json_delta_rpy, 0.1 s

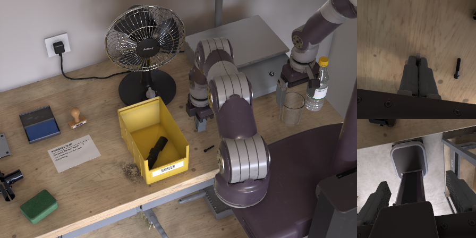R 311 -132 268, 0 0 -100, 0 -100 0, 94. L 514 76 32, -1 0 -100, -100 -1 1, 6. Camera -643 653 1469, 62 -27 -73, -41 -91 -2

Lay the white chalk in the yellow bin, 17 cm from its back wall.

{"right": {"position": {"x": -0.4, "y": 0.5, "z": 0.2}, "rotation": {"roll": -0.1, "pitch": -0.4, "yaw": 0.0}}, "left": {"position": {"x": -1.1, "y": 1.7, "z": 22.5}, "rotation": {"roll": 0.2, "pitch": 0.3, "yaw": 3.3}, "grip": 0.00}}
